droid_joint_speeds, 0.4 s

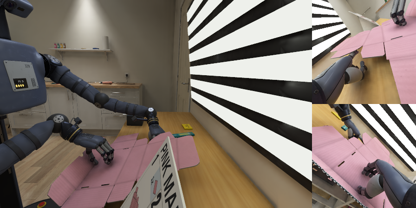R joints 13 25 -54 123 -19 -81 55, 445 -75 20, 26 -3 -96, 96 5 26, 39, tips 14 21 124, 21 73 125, 4 77 125, -12 77 122, -27 79 109. L joints 50 9 -30 36 86 -64 -83, 662 58 -12, 9 -33 -94, -25 90 -34, 0, tips 33 -77 95, 27 -145 96, 5 -40 64, -10 -38 59, -22 -38 57. Torso joints 654. Base. Camera 653 -605 376, 1 98 -22, 100 -1 2

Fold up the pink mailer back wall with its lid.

[0.07, -0.05, 0.09, -0.07, 0.28, -0.09, -0.10, 0.55, 0.000, 0.000, 0.000, 0.000, 0.000, 0.000, 0.000, 0.000, 0.000, 0.000, 0.000, 0.000, 0.000, 0.000, 0.000, 0.01, -0.01, 0.00, -0.03, 0.00, 0.00, -0.02, 1.00, 0.000, 0.000, 0.000, -0.001, 0.010, 0.010, 0.000, 0.000, 0.000, 0.000, 0.000, 0.000, 0.000, 0.000, 0.000, 0.000, 0.000, 0.000, 0.000]
